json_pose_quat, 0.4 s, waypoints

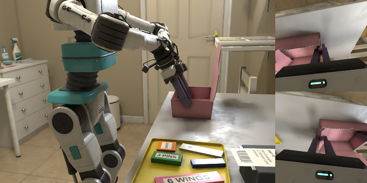R 480 -108 66, 44 10 -89, 3 99 13, 26. L 486 111 28, 44 -1 -90, 3 100 0, 9. Base. Camera 508 -1043 361, -23 94 -26, 97 23 -4
{"right": {"position": [0.480, -0.108, 0.066], "rotation": [0.227, 0.031, 0.972, 0.061], "gripper": 0.026}, "left": {"position": [0.486, 0.111, 0.028], "rotation": [0.224, 0.015, 0.974, -0.002], "gripper": 0.009}, "base": [0.000, 0.000, 0.000]}

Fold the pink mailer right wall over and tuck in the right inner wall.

{"right": {"position": [0.480, -0.106, 0.044], "rotation": [0.225, 0.014, 0.974, -0.001]}, "left": {"position": [0.486, 0.110, 0.028], "rotation": [0.224, 0.016, 0.975, -0.003], "gripper": 0.008}}
